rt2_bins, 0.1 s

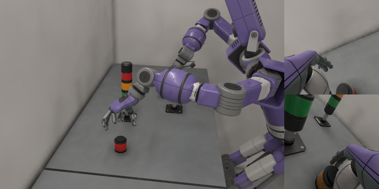R 490 -125 34, 0 0 -100, 86 51 0, 82, tips 15 -2 124, 24 95 125, 6 95 125, -10 40 66. L 643 398 116, 0 0 -100, -94 -35 0, 92, tips 15 6 125, 24 -100 126, 6 -101 125, -10 -40 66. Base. Camera 426 1366 718, 12 -89 -43, -99 -14 1

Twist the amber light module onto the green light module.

0 128 128 128 128 128 128 60 128 129 128 128 127 128 128 127 128 128 128 128 128 128 128 128 128 128 11 128 128 128 128 128 128 128 128 128 128 128 128 128 128 128
